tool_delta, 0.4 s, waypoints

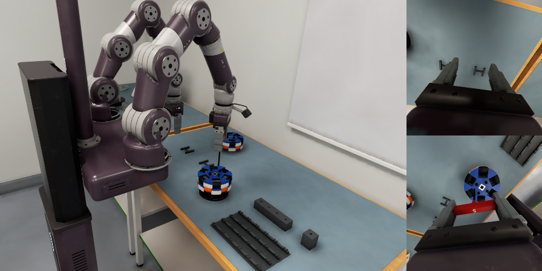R 84 464 978, 0 100 -1, -24 -1 -97, 83. L -115 506 1201, 0 100 0, -57 0 82, 70. Base. Camera 669, 2 41 91, 100 -4 0

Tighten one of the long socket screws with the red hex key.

R499499499500499419490 L500500500 B500500500
